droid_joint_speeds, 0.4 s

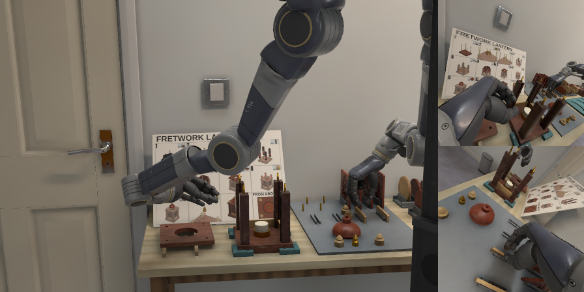R joints 25 13 14 70 33 -90 -101, 407 -309 64, 0 0 -100, 50 87 0, 12, tips 15 33 125, 23 60 125, 6 60 125, -10 40 66, -21 39 59. L joints 21 39 11 23 62 -94 -60, 502 166 146, -36 -79 -49, -83 51 -22, 11, tips 15 -34 124, 21 -60 126, 4 -60 125, -12 -60 122, -28 -62 109. Torso joints 770. Base. Camera -661 887 581, 82 -53 -21, -54 -84 -3

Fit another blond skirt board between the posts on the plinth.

[0.01, 0.01, 0.00, -0.17, 0.00, 0.12, -0.09, 0.81, 0.000, -0.008, 0.000, 0.003, 0.010, 0.000, 0.003, 0.011, 0.000, 0.000, 0.000, 0.000, 0.000, 0.000, 0.000, 0.00, 0.00, 0.00, 0.00, 0.00, 0.00, 0.00, 0.89, 0.000, 0.000, 0.000, 0.000, 0.000, 0.000, 0.000, 0.000, 0.000, 0.000, 0.000, 0.000, 0.000, 0.000, 0.000, 0.000, 0.000, 0.000, 0.000]
